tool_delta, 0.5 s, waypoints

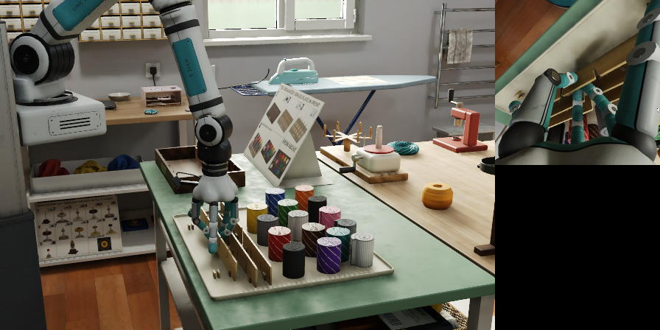R -78 550 1296, 0 100 0, 96 0 29, 12, tips 0 -14 146, 111 -36 131, 9 12 147, -8 12 147, -110 -36 132. Base. Camera 1396, 0 28 96, 100 1 0

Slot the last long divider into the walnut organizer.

R500500503500500500493t500504500i501500498m498496500r503496500l497499497 B500500500
